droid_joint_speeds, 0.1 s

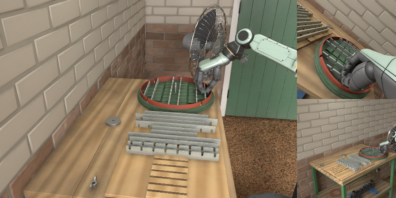R joints 60 -13 116 27 -71 -43, 364 -273 35, 7 -3 -100, 95 -31 7, 0, tips 20 49 147, 30 67 149, 8 67 149, -14 52 67. Torso joints 768. Base. Camera 776 733 514, -14 -88 -44, -99 16 -1

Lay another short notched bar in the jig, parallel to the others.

[0.02, 0.02, -0.04, 0.02, 0.01, -0.03, 1.00, 0.000, 0.000, 0.000, 0.000, 0.000, 0.000, 0.000, 0.000, 0.000, 0.000, 0.000, 0.000, 0.000, 0.000, 0.000, 0.00]
